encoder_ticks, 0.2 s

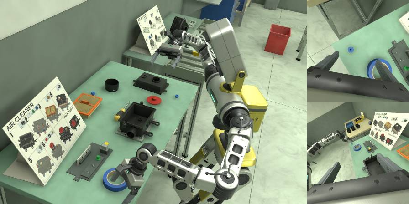R joints 81 96 -45 133 -46 52 -7, 333 -195 351, 48 77 -43, 80 -58 -15, 110. L joints 73 64 -70 96 -114 75 51, 541 368 91, 43 7 -90, 32 -94 8, 110. Torso joints 389. Base. Camera 605 1194 1075, -15 -82 -56, -99 10 11
2973,3138,1541,3563,1522,2643,1973,110,2878,2776,1248,3137,756,2902,2633,110,389,0,0,2048

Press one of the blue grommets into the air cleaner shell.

2971,3141,1539,3565,1523,2641,1970,110,2900,2775,1203,3125,728,2900,2656,110,390,0,0,2048
